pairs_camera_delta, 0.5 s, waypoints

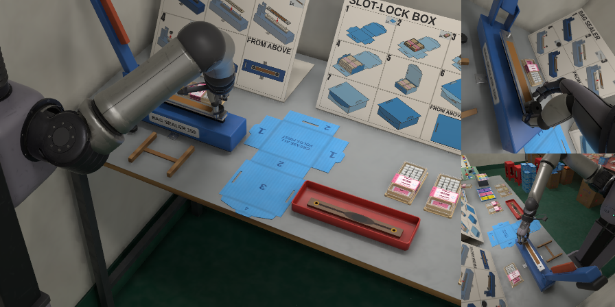R -35 -109 1845, 2 76 65, -1 -65 76, 35, tips 13 15 104, 20 63 105, 5 63 105, -8 34 56. Camera 1239, -3 -75 -67

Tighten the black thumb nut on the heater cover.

position x=+6 y=-1 z=-3 rotation rx=-1.0 ry=-45.1 rz=-40.3 grip=-1 thumb thumb_x=+0 thumb_y=+0 thumb_z=+0 index index_x=+0 index_y=-1 index_z=-1 middle middle_x=+0 middle_y=+0 middle_z=+0 ring ring_x=+0 ring_y=+0 ring_z=+0
